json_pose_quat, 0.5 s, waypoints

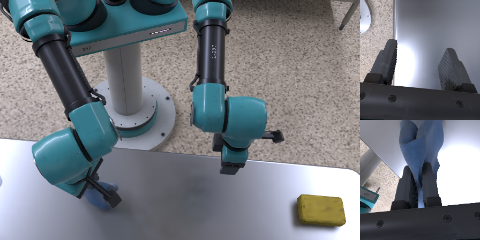R 752 -273 1013, -13 14 -98, 66 -73 -19, 10. L 805 61 993, 0 0 -100, 91 -42 0, 59. Camera 1102 -241 1795, -46 24 -85, 37 93 7
{"right": {"position": [0.752, -0.273, 1.013], "rotation": [0.091, -0.929, -0.356, 0.034], "gripper": 0.010}, "left": {"position": [0.805, 0.061, 0.993], "rotation": [0.001, 0.844, 0.537, -0.001], "gripper": 0.059}}

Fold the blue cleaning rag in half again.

{"right": {"position": [0.765, -0.274, 1.027], "rotation": [0.004, -0.934, -0.358, -0.001], "gripper": 0.008}, "left": {"position": [0.806, 0.061, 0.993]}}
